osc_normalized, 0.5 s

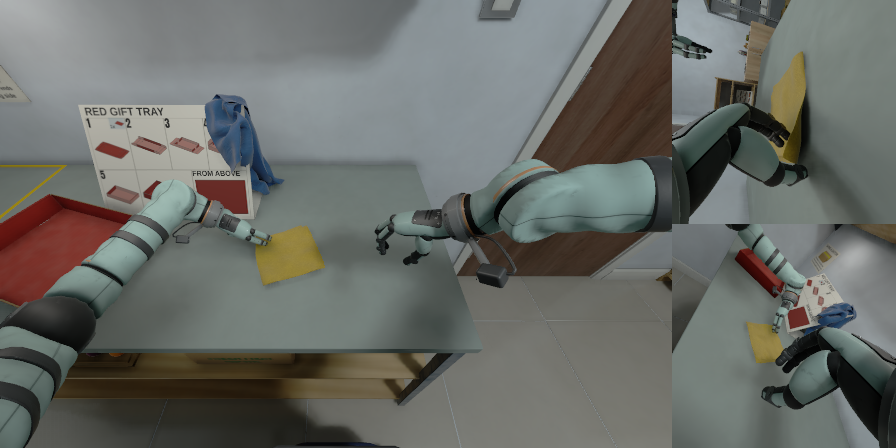R 437 -101 963, 7 13 -99, 47 87 14, 30, tips 13 18 105, 18 60 105, 4 60 106. L 607 205 798, 39 -31 -87, 44 89 -12, 35, tips 12 -15 105, 18 -63 105, 3 -64 105. Base. Head 0 36. Camera 178 0 1314, 68 0 -73, 0 -100 0

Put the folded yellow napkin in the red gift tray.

[0.000, 0.000, 0.000, 0.000, 0.000, 0.000, 0.27, 0.000, 0.000, 0.000, 0.000, 0.000, 0.000, 0.000, 0.000, 0.000, -0.012, 0.008, -0.006, 0.000, 0.000, 0.000, 0.46, 0.000, -0.053, 0.000, 0.000, 0.051, 0.000, 0.000, 0.044, 0.000, 0.000, 0.000, 0.000, 0.000, 0.000]
